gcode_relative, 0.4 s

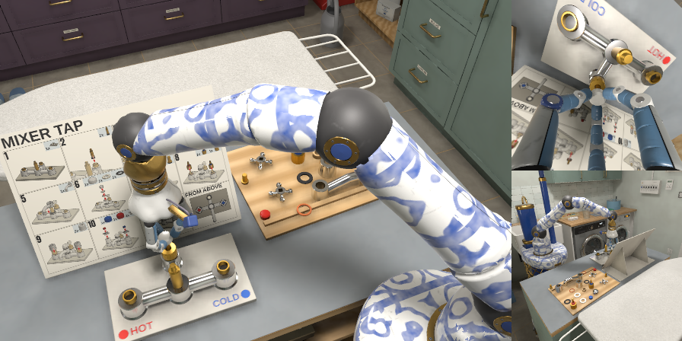R 437 426 114, 0 0 -100, 1 100 0, 20, tips 0 -17 146, 17 9 146, -16 9 146. Base. Camera -121 432 853, 64 -22 -73, -35 -94 -3

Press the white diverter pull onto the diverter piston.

G91 G1 X-0.5 Y0.4 Z-9.0 A0.0 B0.0 C0.0 S4.6
M100 (index) -0.9 0.0 -0.5
